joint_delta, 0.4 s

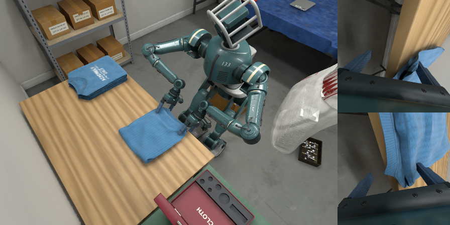R joints 80 39 -111 130 -161 80 16, 433 -112 778, 71 5 -70, 70 -2 71, 110. L joints 76 36 -107 128 -161 84 14, 437 94 776, 72 -5 -69, 69 1 72, 110. Torso joints 285. Base. Camera 953 544 1871, -40 -46 -80, -76 65 0

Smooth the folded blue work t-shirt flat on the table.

R496500497496498495500500 L495500497494497495501499 B500500500
